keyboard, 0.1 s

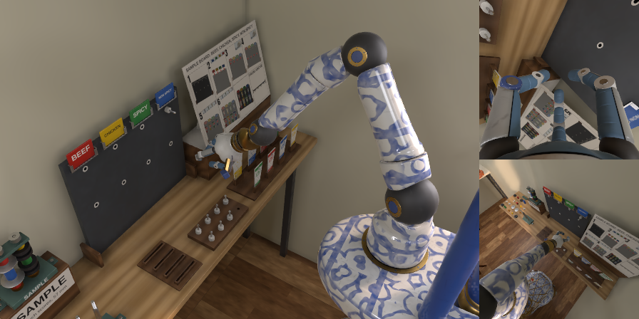R -100 871 1021, -63 67 39, -57 -74 35, 35, tips 0 -26 146, 22 13 146, -22 12 147. Base. Camera 1088, 0 65 76, 100 0 0

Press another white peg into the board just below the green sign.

> d5 f10 s5 k2 l3 x1
